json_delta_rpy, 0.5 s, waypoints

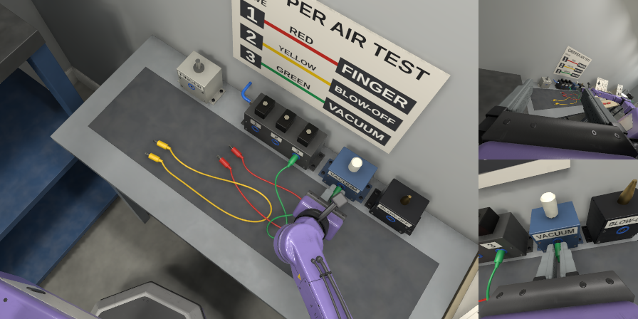R 574 -357 53, 81 -18 -56, -21 -98 0, 13. L 321 459 367, 72 -69 -7, -64 -71 30, 94. Camera 206 -293 1010, 34 16 -93, 42 -91 0

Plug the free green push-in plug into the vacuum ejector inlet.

{"right": {"position": {"x": 10.0, "y": -3.1, "z": -0.2}, "rotation": {"roll": 0.0, "pitch": -0.8, "yaw": 0.0}, "grip": 0.00}, "left": {"position": {"x": 1.3, "y": -0.4, "z": -0.1}, "rotation": {"roll": 0.0, "pitch": 0.0, "yaw": -0.1}}}
